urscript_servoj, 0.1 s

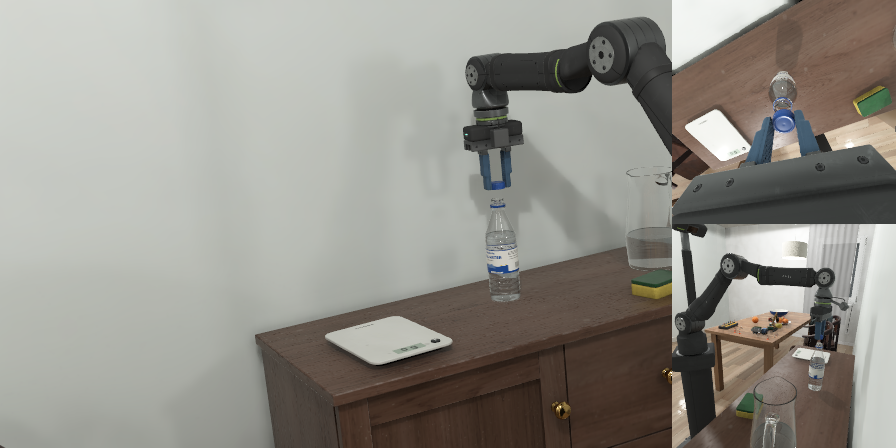R joints -48 51 39 0 89 -168, 493 528 1048, 0 0 -100, 59 -81 0, 30. Camera -1491 32 1421, 90 39 -20, 37 -92 -12
servoj([-0.8403, 0.8963, 0.6872, -0.0010, 1.5569, -2.9265])
rq_move(185)

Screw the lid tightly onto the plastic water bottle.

servoj([-0.8415, 0.8991, 0.7075, -0.0004, 1.5323, -2.9253])
rq_move(255)
